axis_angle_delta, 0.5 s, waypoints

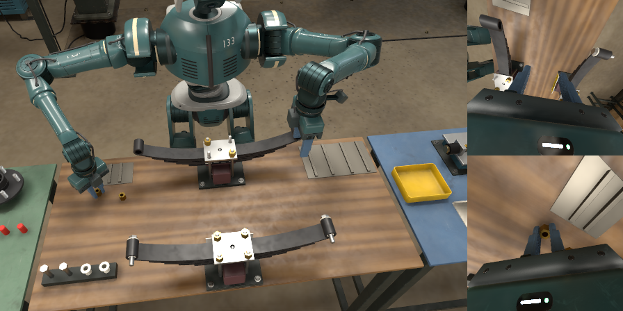R 364 -404 16, 0 0 -100, -70 72 0, 18. L 481 209 312, 0 0 -100, 100 1 0, 57. Base. Camera 1069 -47 1004, -63 9 -77, 12 99 1

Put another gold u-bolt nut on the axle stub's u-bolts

right position: -0.2 1.6 15.5; rotation: 0.00 -0.03 1.00 10.6; gripper: 0.0
left position: 0.0 0.0 0.0
base: 0.0 0.0 0.0
